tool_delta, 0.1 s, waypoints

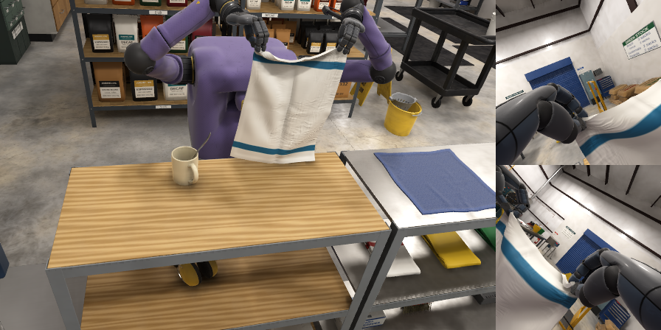R 58 351 1045, 35 82 -46, 50 -58 -64, 0, tips 17 38 103, 26 47 106, 7 47 106. L 305 353 1098, -28 79 -55, -16 53 84, 0, tips 17 -37 103, 26 -47 105, 7 -47 105. Camera 1743, 5 59 81, 100 -8 0

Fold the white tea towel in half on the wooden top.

R544507483490494517500t504528483i500478485m500488493 L472510459504503492500t504471482i500521487m500511495
